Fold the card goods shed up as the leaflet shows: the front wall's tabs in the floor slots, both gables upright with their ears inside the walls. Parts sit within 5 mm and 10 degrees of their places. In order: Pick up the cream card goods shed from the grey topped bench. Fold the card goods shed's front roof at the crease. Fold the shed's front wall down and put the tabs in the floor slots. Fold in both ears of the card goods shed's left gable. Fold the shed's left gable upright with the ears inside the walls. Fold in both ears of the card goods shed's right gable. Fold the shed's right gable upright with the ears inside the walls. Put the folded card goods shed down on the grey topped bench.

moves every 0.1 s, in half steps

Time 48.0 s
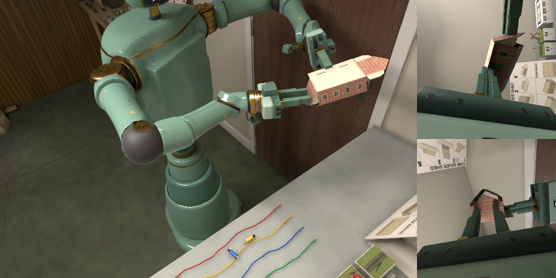C543 R556623416600500500500499600026e453603366 L573611429501501400525597501001e561602555

R506482501 L496500500500502536500
R508488499 L494498499501500524500
R508494499
R508498499 L494500499500502504500
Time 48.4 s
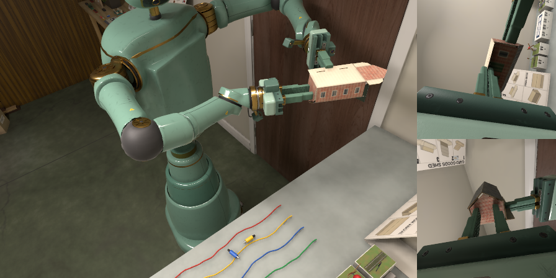C543 R557620416600500500500499600026e453601366 L573611429501501400501600501001e561601555

hold
R502498500
hold
hold
R478490500498500500540
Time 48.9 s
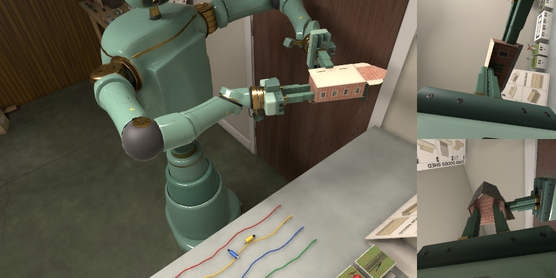C543 R558620416600501500500499600026e454601367 L573611429501501400500600501001e561601555

R460478500500500500540 L492498499499502492500
R462452498502500500540 L494498501499502456500
R480426498502500500540e476448497 L496498500501502417500
R504418500500500500530e491434507 L500500502502502399500
